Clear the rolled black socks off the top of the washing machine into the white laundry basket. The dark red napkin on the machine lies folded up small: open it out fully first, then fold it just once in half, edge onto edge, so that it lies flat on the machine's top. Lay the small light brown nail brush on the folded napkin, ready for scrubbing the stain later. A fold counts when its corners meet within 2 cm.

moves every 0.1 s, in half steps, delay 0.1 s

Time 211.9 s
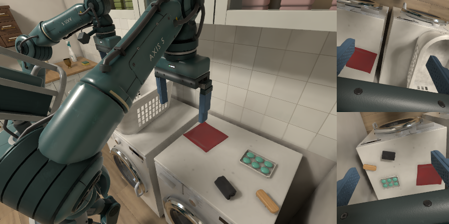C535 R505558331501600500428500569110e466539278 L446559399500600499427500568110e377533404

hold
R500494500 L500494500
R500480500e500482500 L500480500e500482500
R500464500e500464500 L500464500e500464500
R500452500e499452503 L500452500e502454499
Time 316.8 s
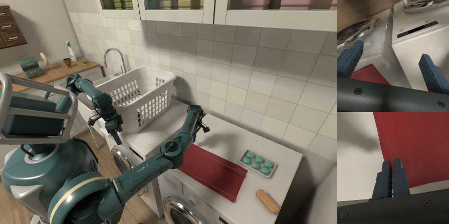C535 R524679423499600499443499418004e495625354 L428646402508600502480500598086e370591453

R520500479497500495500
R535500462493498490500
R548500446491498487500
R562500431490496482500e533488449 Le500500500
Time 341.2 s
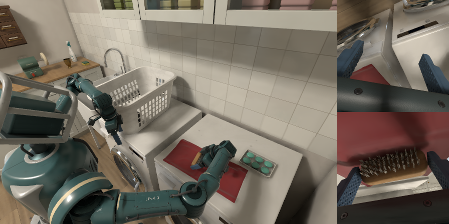C535 R525687395445577533448500415104e510635317 L428646402508600502480500598086e370591453

hold
hold
hold
hold
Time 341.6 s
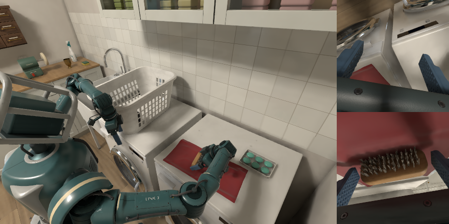C535 R525687395445577533448500415110e510635317 L428646402508600502480500598086e370591453

R500498500498500497500
R500498500493500490500
R500496500489500481500
R502494499485500474500
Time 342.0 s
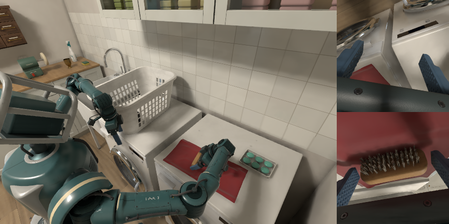C535 R525687395449580531448500415110e510634317 L428646402508600502480500598086e370591453

R502492499483500471500
R502494499482500469500
R502496499479500468500
R502498499479500468500
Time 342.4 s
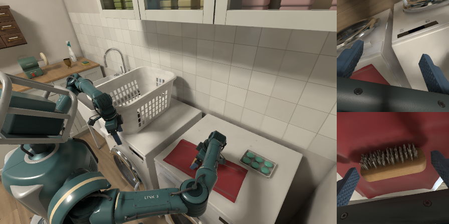C535 R526685394468592520448500415110e511629315 L428646402508600502480500598086e370591453

R502498499480500467500
R502498499482500469500e498470516 Le500500500
R502498499480500470500
R502500499479500468500
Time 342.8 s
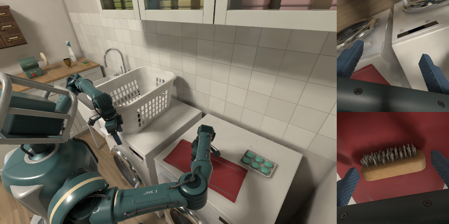C535 R526685394490599507447500415110e511624318 L428646402508600502480500598086e370591453

R501500497480498467500
R501500497480498467500
R502500499479500468500
R502502499479500468500
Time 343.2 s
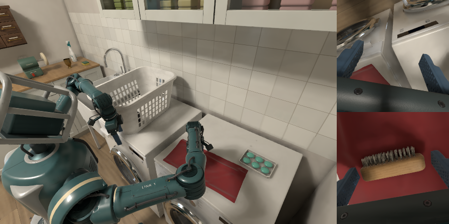C535 R526685394514599492448500415110e509619323 L428646402508600502480500598086e370591453

R502502499482500469500
R503502498482500469500e486484541
R502504499479500468500
R502504499479500468500
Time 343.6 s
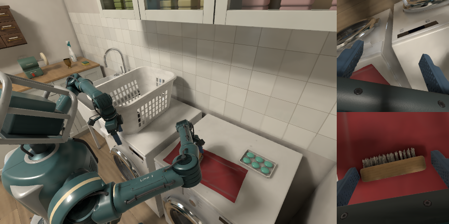C535 R527685393535591479447500415110e507617331 L428646402508600502480500598086e370591453

R501504497480500470500
R501504497484500472500
R500504500487498477500
R500504500490498485500
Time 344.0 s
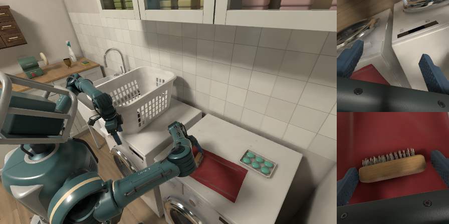C535 R527685393553578468447501415110e503617340 L428646402508600502480500598086e370591453

hold
hold
hold
R500500500500500500494
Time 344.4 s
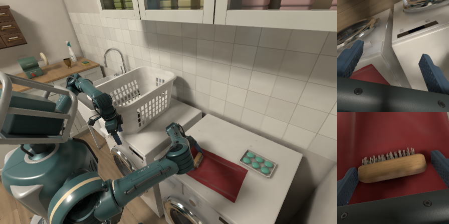C535 R527686393557574465448500415110e502617343 L428646402508600502480500598086e370591453

hold
hold
R500500500500500500494
hold
